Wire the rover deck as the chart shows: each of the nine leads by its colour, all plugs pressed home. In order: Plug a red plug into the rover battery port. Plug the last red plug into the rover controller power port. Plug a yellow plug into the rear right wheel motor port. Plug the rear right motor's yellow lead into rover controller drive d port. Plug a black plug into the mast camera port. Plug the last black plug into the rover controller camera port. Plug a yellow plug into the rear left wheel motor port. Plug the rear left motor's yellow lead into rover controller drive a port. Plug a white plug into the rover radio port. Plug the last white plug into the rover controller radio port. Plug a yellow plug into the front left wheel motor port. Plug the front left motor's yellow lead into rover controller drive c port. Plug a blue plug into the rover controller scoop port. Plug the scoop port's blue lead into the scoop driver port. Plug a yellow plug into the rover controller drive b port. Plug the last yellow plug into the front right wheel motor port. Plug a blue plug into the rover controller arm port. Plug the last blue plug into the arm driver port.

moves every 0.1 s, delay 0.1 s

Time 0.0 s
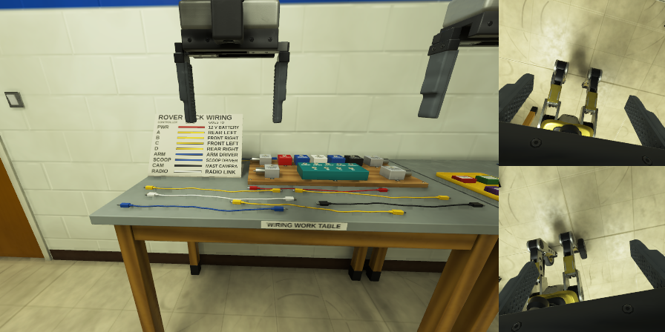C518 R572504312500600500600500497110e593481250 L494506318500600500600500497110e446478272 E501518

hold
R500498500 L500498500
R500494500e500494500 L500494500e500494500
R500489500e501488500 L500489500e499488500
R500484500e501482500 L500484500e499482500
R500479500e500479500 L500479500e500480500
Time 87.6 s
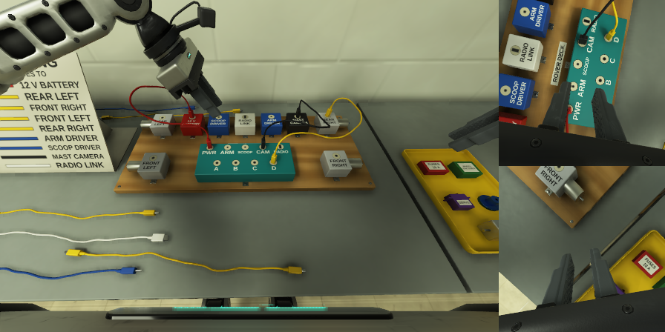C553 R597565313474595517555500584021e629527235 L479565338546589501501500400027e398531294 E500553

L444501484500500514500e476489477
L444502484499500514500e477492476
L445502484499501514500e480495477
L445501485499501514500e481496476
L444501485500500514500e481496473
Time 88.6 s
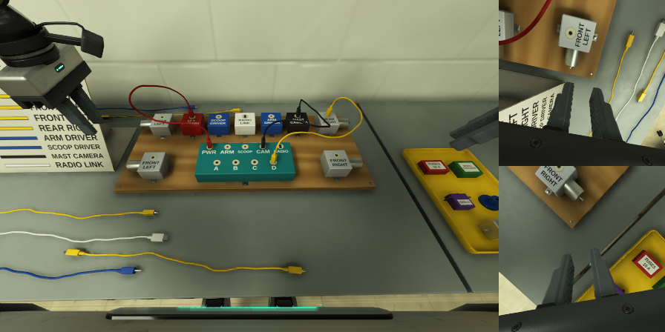C553 R598565313475595517555500584021e629527235 L419564321497600500500500400021e376525267 E500553

L444500485500500514500
L444500484500500514500
L445499484500500514500
L445499484500500514500
L445499485500500514500
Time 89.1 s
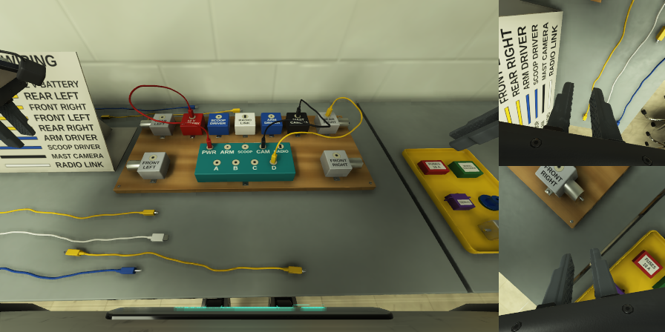C553 R598565313475595517555500584021e629527235 L389563313472596500500500400021e371526251 E500553

L445499485500500514500
L445499485500500514500
L446501485500501514500
L448510485500501514500
L452520486500500514500
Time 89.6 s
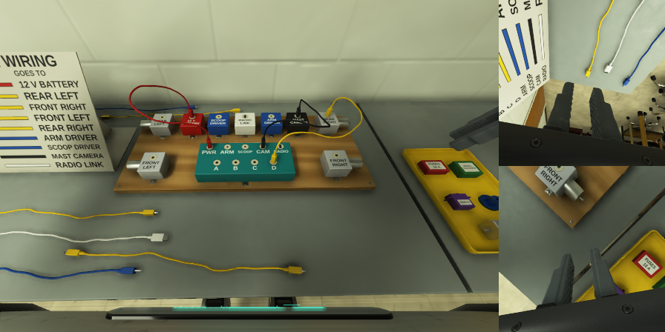C553 R597565313475595517555500584021e629527235 L359563305449586501499500400021e369527236 E500553

L460531489500500514500
Re500499500 L467540492500500514500e501502491
L472545493501501514500e500502499
L475546494501501514500e500501506
L478544494501500513500e499502513
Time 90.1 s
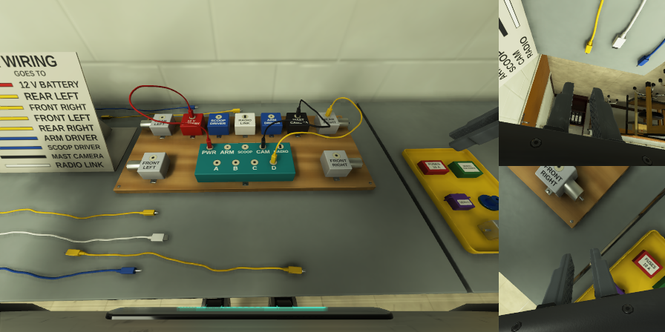C553 R597565313475595517555500584021e629527235 L338580299428570501499500400021e369528228 E500553

L481540496501500511500e499504517
L484533498500501507500e500504515
L488524499e500504511
L494513500e500502505
L498504500e500501502
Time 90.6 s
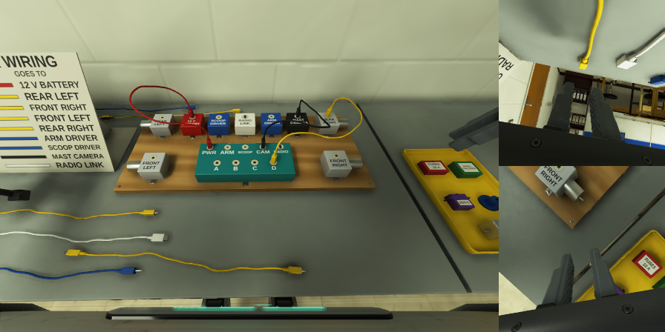C553 R598565313475595517555500584021e629527235 L328599297418557501498499400021e369529235 E500553

L500500500e500500500
Le500500500
hold
hold
L488508500500499500500
L477516501
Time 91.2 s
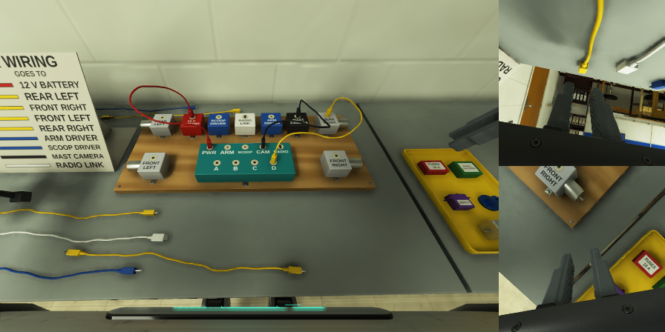C553 R598565313475595517555500584021e629527235 L327601297418557501498500400021e369530236 E500553

L476520501500499500500
L481518500
L488514500
L493511500
hold
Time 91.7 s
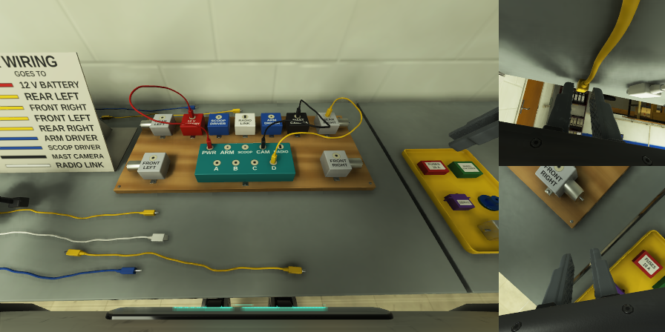C553 R598565313475595517555500584021e629527235 L317610297418557500500500400021e369532242 E500553

hold
hold
L500501500500500499479
hold
L500501499500499500500
hold
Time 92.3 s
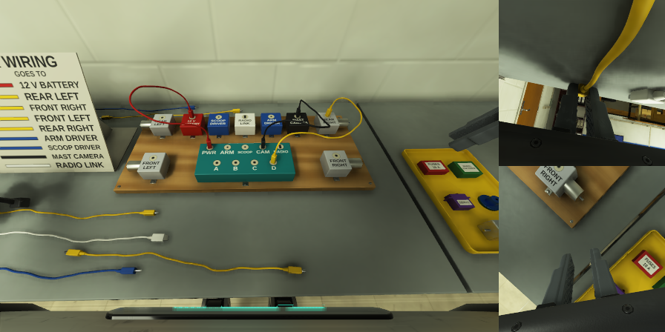C553 R597565313475595517555500584021e629527235 L316611297418557500499500400011e369533243 E500553

hold
hold
L504486495500498497500
L510470490500496494500
L516459486501492491500
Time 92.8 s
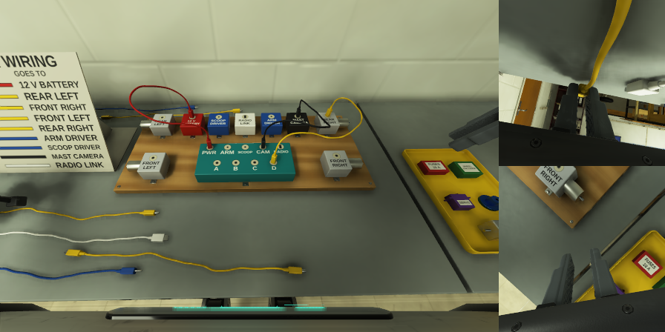C553 R598565313475595517555500584021e629527235 L318607296420560498502500400011e369532241 E500553

L520457484501489488500e499492470
L523457487502488486500e500496474
L526456490502488486500e501499481
L528456493502488486500e501500490
L530458495503487486500e500501496
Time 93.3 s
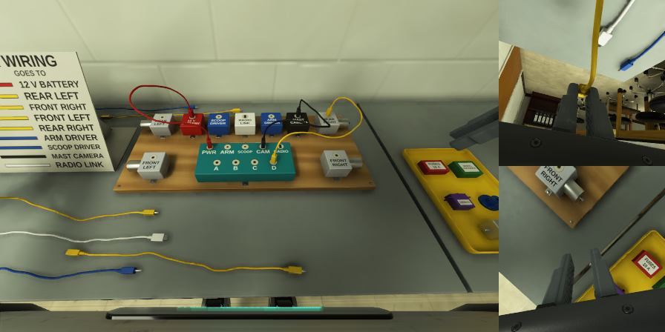C553 R597565313475595517555500584021e629527235 L330583289437576487522501402011e369528226 E500553

L535461501504487486500e499501504
L540465507505488486500e499501512
L545475514505488487500
L549485519505488487500
L551493523506488487500
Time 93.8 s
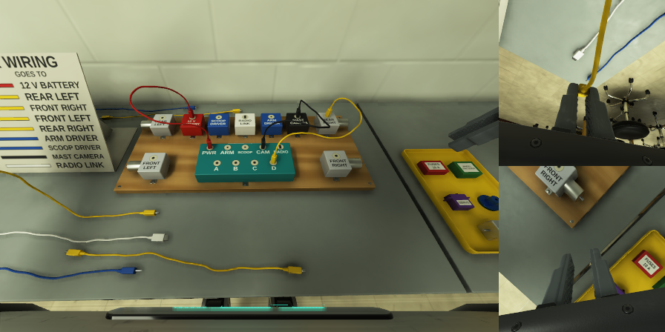C553 R597565313475595517555500584021e629527235 L350566292462591483543501410011e369528229 E500553

L551498526507488488500
L551501528507489488500
L550501530507489488500
L548501532508489489500
L547501534509489490500
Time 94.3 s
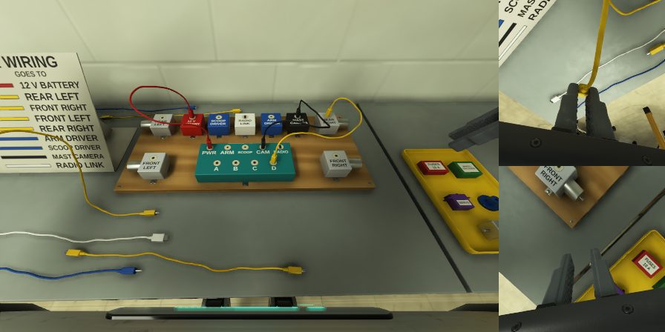C553 R598565313475595517555500584021e629527235 L377565306485598489561500421011e369527242 E500553

L546500535509489490500
L544500537509489490500
L542500539510489490500
L540500540510489491500
L539500541511489491500e509497524
